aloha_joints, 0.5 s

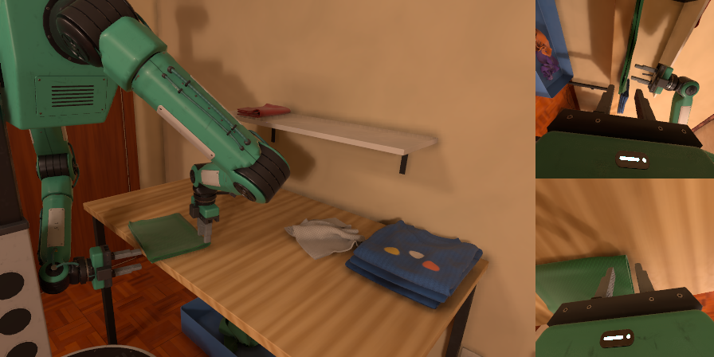R joints 37 38 -86 106 41 -70 86, 388 -125 46, 2 9 -100, -22 -97 -9, 38. L joints 6 5 -115 66 -78 -97 -148, 189 -63 9, 97 -22 -5, 5 -2 100, 38. Torso joints 828. Base. Camera -225 -965 584, 69 65 -32, 69 -72 4
[0.108, 0.084, -2.012, 1.150, -1.361, -1.699, -2.590, 0.35, 0.641, 0.656, -1.502, 1.844, 0.712, -1.215, 1.499, 0.34, 0.828, 0.000, 0.000, 0.000]

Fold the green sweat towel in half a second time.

[0.118, 0.084, -2.005, 1.152, -1.355, -1.687, -2.590, 0.35, 0.638, 0.648, -1.501, 1.821, 0.713, -1.204, 1.489, 0.34, 0.827, 0.000, 0.000, 0.000]
